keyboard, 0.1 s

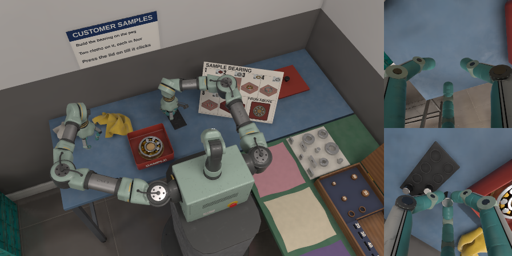R -106 1461 1016, 0 100 1, -76 1 -65, 13, tips 0 -15 145, 12 7 145, -13 7 145. L -485 1394 815, 0 100 0, 89 0 46, 45, tips 0 30 147, 27 -15 146, -26 -15 147. Base. Camera 1560, 0 84 54, 100 -1 0

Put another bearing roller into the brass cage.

R> a7 r1 s17 x13 L> x1
